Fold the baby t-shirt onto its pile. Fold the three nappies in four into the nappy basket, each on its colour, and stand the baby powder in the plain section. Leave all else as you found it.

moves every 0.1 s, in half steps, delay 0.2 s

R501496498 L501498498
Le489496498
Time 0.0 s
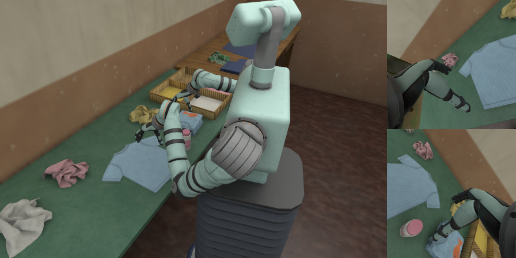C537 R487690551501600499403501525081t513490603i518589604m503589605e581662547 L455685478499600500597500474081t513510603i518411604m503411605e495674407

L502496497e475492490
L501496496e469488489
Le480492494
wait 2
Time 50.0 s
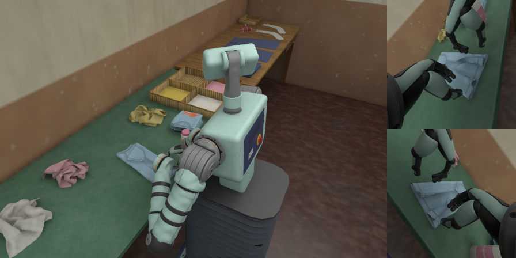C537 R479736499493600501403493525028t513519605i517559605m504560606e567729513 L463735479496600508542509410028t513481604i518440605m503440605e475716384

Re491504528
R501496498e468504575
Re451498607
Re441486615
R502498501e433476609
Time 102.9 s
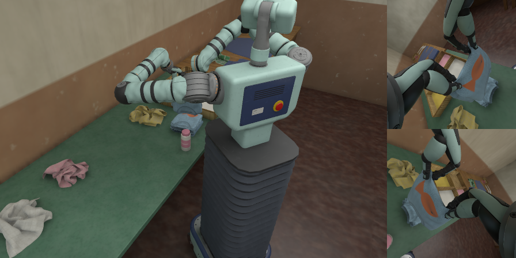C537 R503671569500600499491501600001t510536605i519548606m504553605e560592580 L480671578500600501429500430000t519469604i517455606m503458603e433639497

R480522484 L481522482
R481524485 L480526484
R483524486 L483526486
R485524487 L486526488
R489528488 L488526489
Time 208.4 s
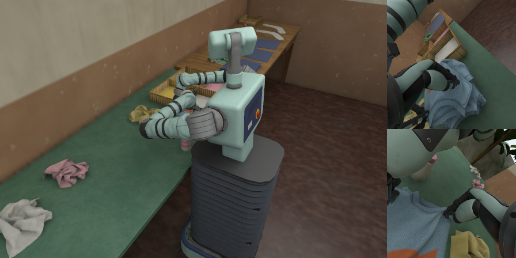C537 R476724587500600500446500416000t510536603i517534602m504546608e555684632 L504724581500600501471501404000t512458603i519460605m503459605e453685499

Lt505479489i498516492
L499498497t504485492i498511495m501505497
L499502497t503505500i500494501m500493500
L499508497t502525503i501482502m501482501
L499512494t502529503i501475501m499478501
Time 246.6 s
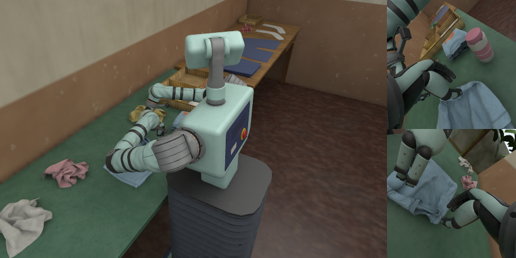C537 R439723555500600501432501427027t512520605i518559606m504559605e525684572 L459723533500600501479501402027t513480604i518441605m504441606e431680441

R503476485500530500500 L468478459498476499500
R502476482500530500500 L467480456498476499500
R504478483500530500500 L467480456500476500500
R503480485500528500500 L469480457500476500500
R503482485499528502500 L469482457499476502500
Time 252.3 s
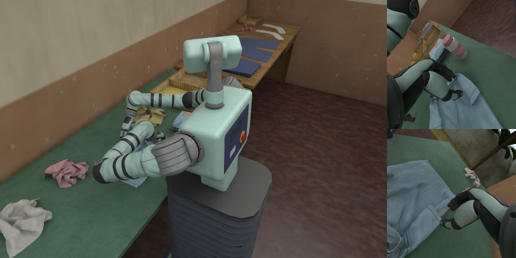C537 R418730537501600500453501412033t512517605i518562605m504562605e498686561 L461729518500600501454500411033t512483604i518438605m504438606e422682429

R503514499e496530519 L504516498502500501500e477512509
R502498497e495510511 L502500497e485498507
Le496492502
hold
hold
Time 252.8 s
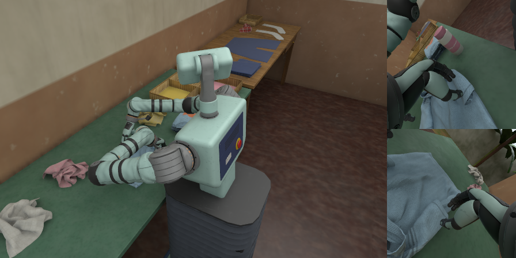C537 R417738538501600500453501412033t512517605i518562605m504562605e498695565 L460737518500600501454500411033t512483604i518438605m504438606e417686432

R501498498
R500504500 L502506501
R501516498 L503520502
R505526496 L503530502500502500500
R505528496 L504534501
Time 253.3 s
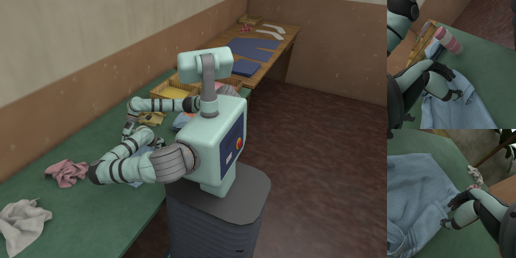C537 R417738538501600500453501412033t512517605i518562605m504562605e498694565 L461737518500600501454500411033t512483604i518438605m504438606e417686432

R504522498500498500500 L507526500501500498500
R504510498 L506512499
hold
hold
hold
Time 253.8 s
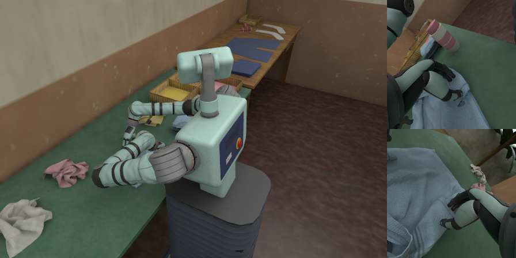C537 R418744537501600500454500411033t512517605i518562605m504562605e499697563 L462744519501600501453501412033t512483604i518438605m504438606e420690432

R501498498
R501500498 L501500498
R501502498 L501502498
R501502498 L501502498
R501502498 L501502498
R501502498 L502502497
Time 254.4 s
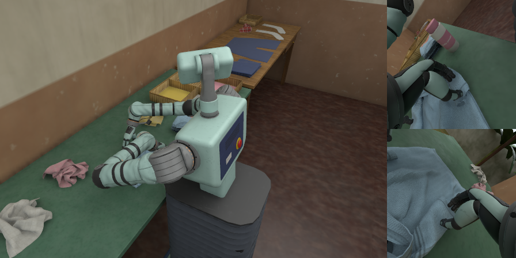C537 R418745538501600500454500411033t512517605i518562605m504562605e499697563 L462745519500600501453501412033t512483604i518438605m504438606e420691432

R501502498 L502502497
R501502498 L501502498
R501502498 L501502498
R501502498 L501502498
L501502498
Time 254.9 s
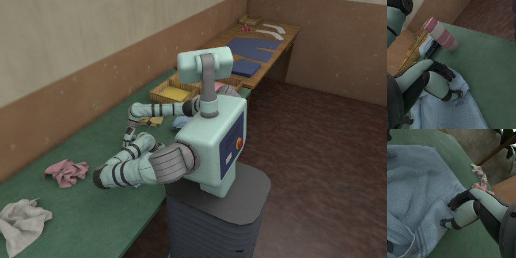C537 R418746537501600500454500411033t512517605i518562605m504562605e499698562 L462746519500600501453501412033t512483604i518438605m504438606e420692432

R502500497 L501502498
R502502497 L502502497
hold
hold
hold
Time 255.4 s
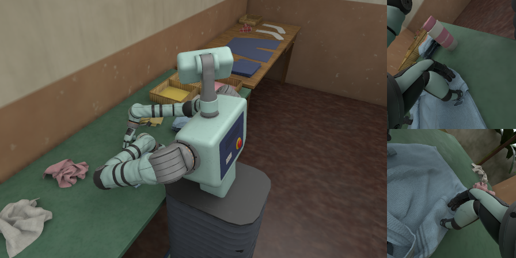C537 R418747537501600500454500411033t512517605i518562605m504562605e499698562 L462747519501600501453501412033t512483604i518438605m504438606e421692432

hold
Rt500501500 Lt500499500m499501499
Rt500506500i500496500m500495500 Lt500495500i500505500m500506499
R503500499 L501500498m500505500
R503502499i500496500
R501502498t500505500i500496500m500495500 L501500498t500496500i500505500m500504500
R501502498t500505500i500496500m500495500 L501502498t500496500i500505500m500505500
Ri500495500
Rt500505500i500495500m500495500 Lt500496500i500505500m500504500
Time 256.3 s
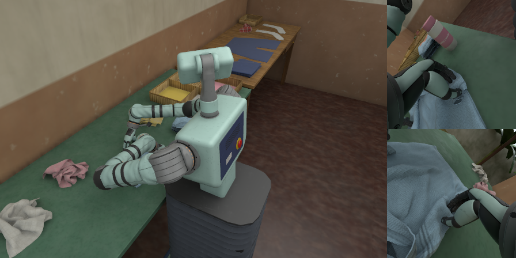C537 R418748537501600500454500411023t512522605i518558605m504557605e499698562 L462748518500600501453501412024t512479604i518443605m504443605e421692432

R501502498t500506500i500495500m500495500 Lt500495500i500505500m500505500
Ri500495500m500495500 Li500505500
Rt501507500i500494500m500495500 L500502500t501494500i500506500m500505500
Rt501507499i500494500m500495500 Lt501493500i500506500m500505500
Rt501508499i500493499m500494499 Li500507500m500505500
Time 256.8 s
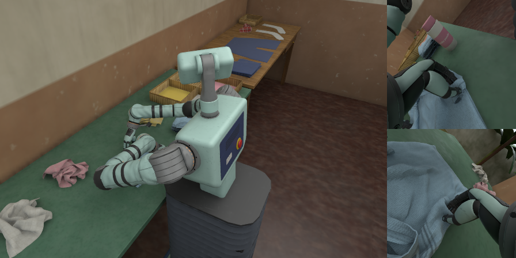C537 R418748537501600500454500411011t512528605i518553606m504550605e498698561 L462748518500600501453501412014t512476605i518450606m503449605e421692432

R502504501t500508499i500492499m500494499 Lt500498499i500507499m500505500
Rt500508499i500492499m500494499 Li500508498m500506500
R502502501t500503499i500498499m500494499 L499502497i500508498m500506500
Rt500506498i499496499m500498499 Lm500506499
Rt501511497i499493498m500496498 Lt501496499i499502499m500503499
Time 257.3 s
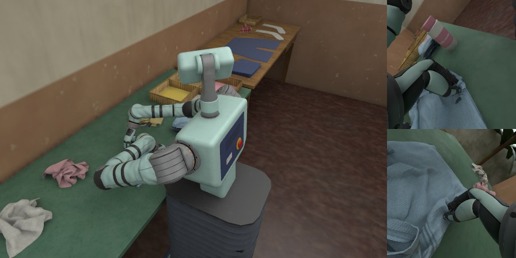C537 R418748537501600500454500411002t512532606i518547606m503546606e498698561 L462748519500600501453501412007t512475605i518456606m503455606e421692432

R503502499t501516495i499490497m500496497 Lt501491499i499503499m500502499
Rt501516495m501495497 Lt502486497i499505498m500503498
Li499506498
Lt502486496i499507497m500504498
hold
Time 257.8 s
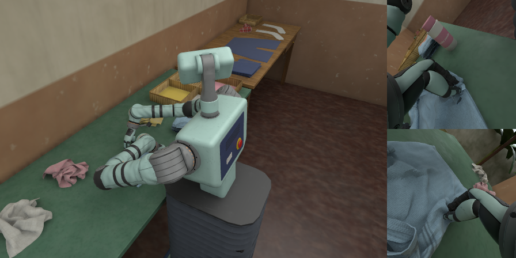C537 R418748537501600500454500411001t512532606i518546606m503546606e498698561 L462748518500600501453501412003t512474605i518460605m503458605e421692432

hold
Lm501505498
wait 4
R500496500500502500500t502519493i499489495m500493497 L501498498t502483495i498508496m501506497
R499490502502504501500t503528488i498483492m500490495 L503492499t503474490i497514493m501508495
R497484501502506501500t504535483i498479489m500488494 L503484499500498500500t504468486i497519490m501511494
R497480501500506500500 L502478497500496500500t505468485
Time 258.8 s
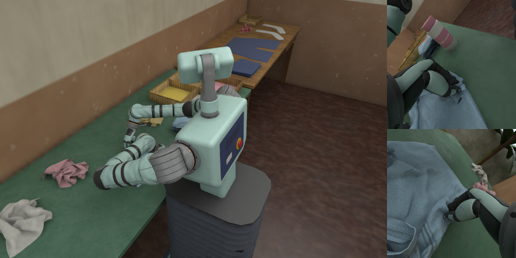C537 R418748537501600500454500411001t513532606i518546606m504546606e499698562 L462748518500600501453501412002t512474605i518461604m503459606e421692432

R497476501500506500500 L502476497t505468485
R498476499500506500500t504534482 L504476498499498502500t505468485i497519489
R498480499500504500500i498478489 L504482498499496502500m501510494
R497486501500504500500 L502488497t505467485
Ri498478489 L502492497
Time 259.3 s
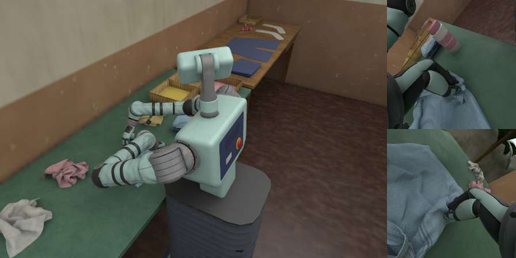C537 R417743538501600500449501414000t512534606i518546606m502545606e499697563 L462743518500600500455500411000t512473605i518461604m503460605e419690432

hold
Lm500511494
R502496497 L501498498
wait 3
R498494503500506500500 L504496498500498500500
R494492508500512500500 L508494498500494500500
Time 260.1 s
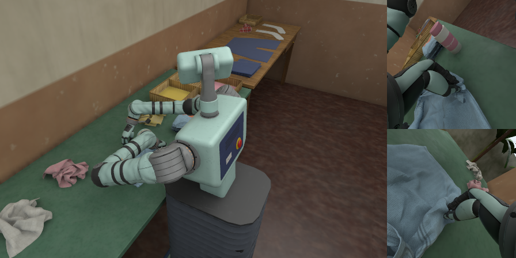C537 R416742538501600500447501415000t512534606i518546606m502545606e499696564 L462741518500600500456500410000t512472605i518460605m504460606e419689432

R491490513502518501500 L513492499502490501500
R489488517502524501500 L516492499502488501500
R488488518500526500500 L517494500500488500500
R486490517500526500500 L517492500500488500500
R485490519502526501500 L517492500500488500500
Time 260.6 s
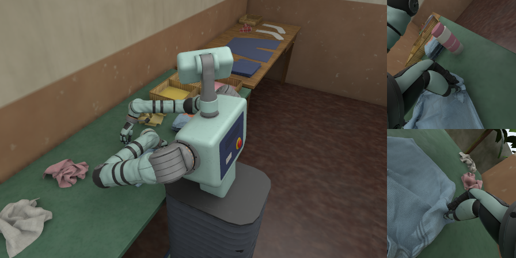C537 R414740542501600500435501424000t512534606i518546606m502545606e500695565 L465740518500600501463500407000t512472605i518460605m504460606e420691432

R486490517502526501500 L516492499501488498500
R490490515500520500500 L511492498501490498500
R493492510500512500500 L508494498502494501500
R498494503502506501500
hold
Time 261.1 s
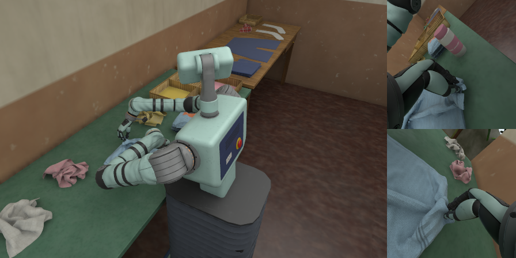C537 R410738547501600500420501440000t512534606i518546606m502545606e500694566 L468739519500600501473501404000t512472605i518460605m504460606e422693433

L502496497500500500500
R501498498500500500500
L501498498
hold
hold
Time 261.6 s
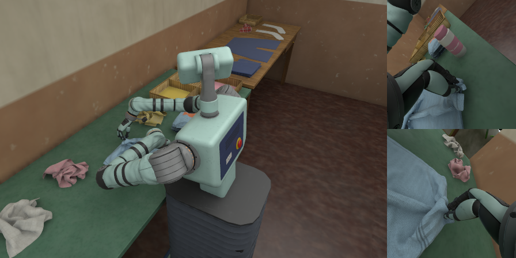C537 R410738547501600501419501442000t512534606i518546606m502545606e500694566 L469739519500600501474501403000t512472605i518460605m504460606e422694433

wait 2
R500496500500502500500
R499496502500506500500 L503498499500498500500
R497498505500508500500 L504500501500496500500
R497500508500510500500 L507500500500496500500
R497500508500510500500 L507500500500496500500
R497500508500512500500 L506500499500496500500
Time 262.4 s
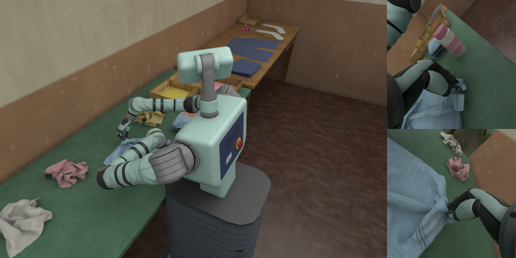C537 R409738548501600500417501444000t512534606i518546606m502545606e500694566 L469739519500600501475501403000t512472605i518460605m504460606e423694434

R495500507500512500500 L506500499500496500500
R495498507500510500500 L506498499500496500500
R494498508502510501500 L506498499500496500500
R494498508502512501500 L507500500500496500500
R495498507500512500500 L507500500
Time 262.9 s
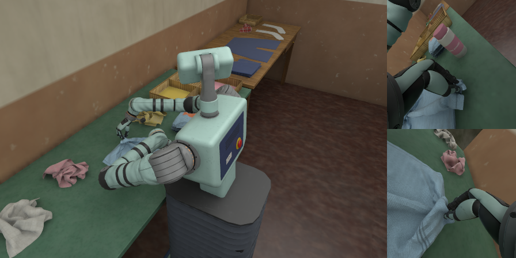C537 R408739551501600500412501453000t512534606i518546606m502545606e500694566 L470740520500600501479501402000t512472605i518460605m504460606e424696435

R495498507500510500500 L507498500500496500500
R494500508500510500500 L506498499
R494500508500510500500 L506500499500496500500
R497498508502510501500 L507500500500496500500
R497498508502512501500 L507500500500496500500
